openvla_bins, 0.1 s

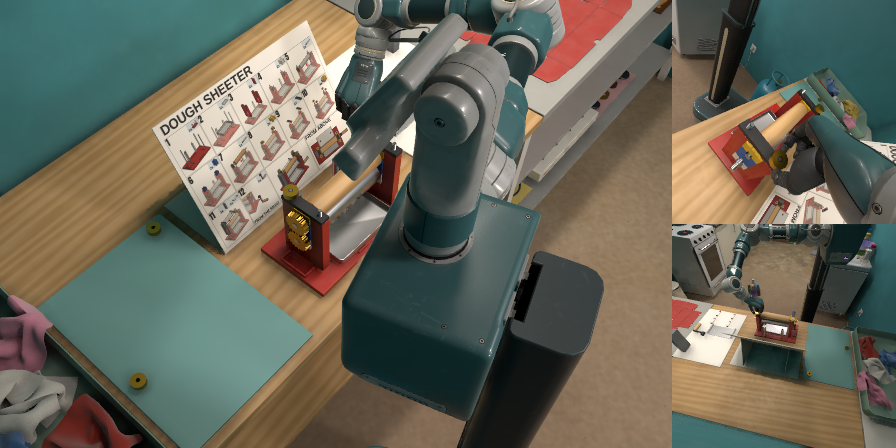R 57 -196 1436, 0 60 80, -35 75 -57, 15, tips 13 25 124, 16 65 125, 6 45 70, -10 42 62, -22 41 56. Base. Camera 1220, 0 -60 -80

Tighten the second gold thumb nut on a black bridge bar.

128 128 128 128 128 128 51 127 127 128 129 129 128 128 128 128 128 128 128 128 128 128 128 128 128
